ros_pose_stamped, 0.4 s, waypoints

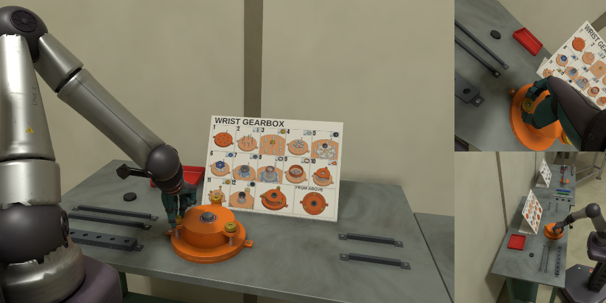R 429 -66 86, 0 0 -100, 99 17 0, 32, tips 14 23 124, 24 70 125, 6 70 126, -10 40 65, -22 40 58. Base. Camera -298 -445 586, 89 29 -36, 30 -95 -1
pose: {position: {x: 0.4293, y: -0.0665, z: 0.0858}, orientation: {x: 0.645, y: 0.765, z: 0.000, w: 0.001}}
gripper: {position: 0.0316}
thumb: {thumb_x: 0.0142, thumb_y: 0.0235, thumb_z: 0.1241}
index: {index_x: 0.0240, index_y: 0.0701, index_z: 0.1254}
middle: {middle_x: 0.0060, middle_y: 0.0701, middle_z: 0.1256}
ring: {ring_x: -0.0098, ring_y: 0.0402, ring_z: 0.0650}
little: {little_x: -0.0220, little_y: 0.0399, little_z: 0.0575}
base: {forward: 0.0000, left: 0.0000, turn_left: 0.000}

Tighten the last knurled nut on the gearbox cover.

pose: {position: {x: 0.4302, y: -0.0663, z: 0.0853}, orientation: {x: 0.391, y: 0.921, z: 0.001, w: 0.001}}
thumb: {thumb_x: 0.0138, thumb_y: 0.0230, thumb_z: 0.1241}
index: {index_x: 0.0239, index_y: 0.0703, index_z: 0.1253}
middle: {middle_x: 0.0060, middle_y: 0.0699, middle_z: 0.1257}
ring: {ring_x: -0.0098, ring_y: 0.0402, ring_z: 0.0659}
little: {little_x: -0.0212, little_y: 0.0394, little_z: 0.0594}
base: {forward: 0.0000, left: 0.0001, turn_left: 0.000}
